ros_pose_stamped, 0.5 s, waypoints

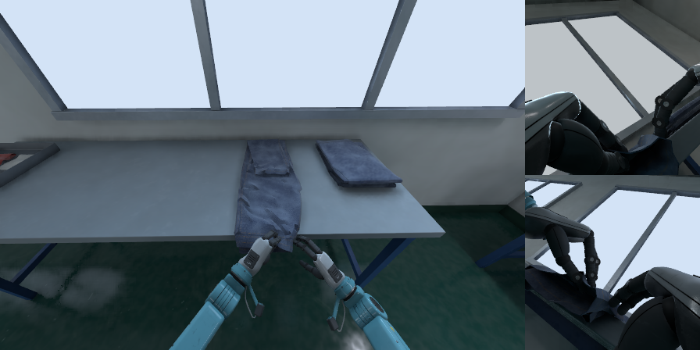R 443 -127 -28, 66 58 -47, 39 26 88, 74, tips 15 2 125, 21 92 126, 4 92 125. L 464 -47 18, 68 -56 -47, -38 27 -88, 0, tips 14 -39 125, 20 -50 126, 5 -50 126. Base. Head 0 40. Camera 161 0 551, 77 0 -64, 0 -100 0
right_pose: {position: {x: 0.4432, y: -0.1272, z: -0.0279}, orientation: {x: 0.376, y: 0.769, z: 0.476, w: 0.199}}
right_gripper: {position: 0.0745}
right_thumb: {thumb_x: 0.0152, thumb_y: 0.0021, thumb_z: 0.1247}
right_index: {index_x: 0.0209, index_y: 0.0915, index_z: 0.1256}
right_middle: {middle_x: 0.0039, middle_y: 0.0917, middle_z: 0.1253}
left_pose: {position: {x: 0.4639, y: -0.0471, z: 0.0182}, orientation: {x: -0.381, y: 0.767, z: -0.470, w: 0.213}}
left_gripper: {position: 0.0000}
left_thumb: {thumb_x: 0.0137, thumb_y: -0.0392, thumb_z: 0.1254}
left_index: {index_x: 0.0202, index_y: -0.0503, index_z: 0.1256}
left_middle: {middle_x: 0.0046, middle_y: -0.0500, middle_z: 0.1259}
base: {forward: 0.0000, left: 0.0000, turn_left: 0.000}
head: {pan: 0.000, tilt: 0.699}

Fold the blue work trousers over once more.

right_pose: {position: {x: 0.4432, y: -0.1271, z: -0.0279}, orientation: {x: 0.376, y: 0.769, z: 0.476, w: 0.199}}
right_gripper: {position: 0.0746}
right_thumb: {thumb_x: 0.0153, thumb_y: 0.0024, thumb_z: 0.1247}
right_index: {index_x: 0.0209, index_y: 0.0913, index_z: 0.1256}
right_middle: {middle_x: 0.0039, middle_y: 0.0910, middle_z: 0.1253}
left_pose: {position: {x: 0.4813, y: -0.0379, z: 0.0288}, orientation: {x: -0.381, y: 0.767, z: -0.470, w: 0.213}}
left_gripper: {position: 0.0001}
left_thumb: {thumb_x: 0.0182, thumb_y: -0.0723, thumb_z: 0.1096}
left_index: {index_x: 0.0189, index_y: -0.0295, index_z: 0.1156}
left_middle: {middle_x: 0.0052, middle_y: -0.0392, middle_z: 0.1199}
base: {forward: -0.0001, left: 0.0001, turn_left: 0.000}
